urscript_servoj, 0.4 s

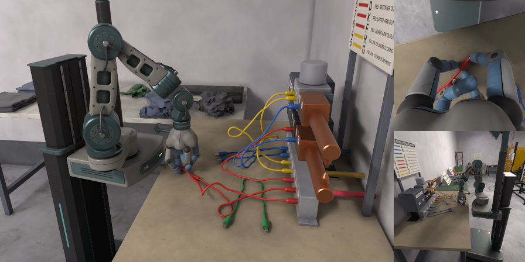R joints 71 -107 1 138 -4 41 -5, 310 9 23, -3 4 -100, 72 70 0, 17, tips 0 -18 158, 45 0 158, 0 18 157, 23 0 98. Torso joints 554. Base. Camera 758 -962 601, -35 86 -38, 93 36 -2
servoj([1.2351, -1.8708, 0.0239, 2.4041, -0.0622, 0.7170, -0.0950])
rq_move(229)
set_thumb([0.000, -0.018, 0.158])
set_index([0.045, 0.000, 0.158])
set_middle([0.000, 0.018, 0.157])
set_ring([0.023, 0.000, 0.098])
set_torso([0.554])
set_base([0.000, 0.000, 0.0000])

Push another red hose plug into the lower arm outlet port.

servoj([1.2311, -1.8812, 0.0267, 2.4106, -0.0464, 0.7083, -0.0903])
rq_move(255)
set_thumb([0.000, -0.010, 0.158])
set_index([0.049, 0.000, 0.158])
set_middle([0.000, 0.002, 0.152])
set_ring([0.023, 0.000, 0.099])
set_base([0.000, 0.000, -0.0003])
